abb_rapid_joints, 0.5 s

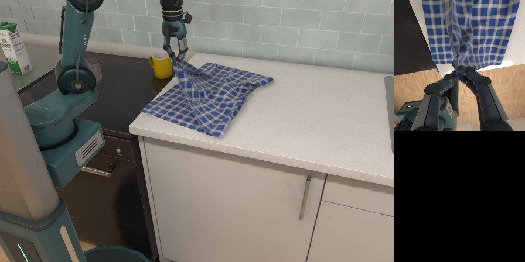R joints 3 43 10 89 0 80 53, 412 -227 255, 0 0 -100, -16 -99 0, 0, tips 0 -6 123, 10 4 124, -10 4 124. Torso joints 695. Camera -503 -665 699, 75 31 -58, 36 -93 -4
MoveAbsJ [3.1,43.1,10.4,89.5,0.1,80.2,52.7], vmax, fine, tool0;
g_MoveTo 0.0;
Set_thumb [0.0,-6.1,122.7];
Set_index [9.7,3.7,124.2];
Set_middle [-9.7,4.2,123.8];
Set_torso [694.7];

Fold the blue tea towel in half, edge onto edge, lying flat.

MoveAbsJ [-2.9,49.1,6.6,108.0,0.4,65.2,53.8], vmax, fine, tool0;
Set_thumb [0.0,23.0,102.6];
Set_index [9.7,-20.3,109.3];
Set_middle [-9.7,-19.1,109.7];
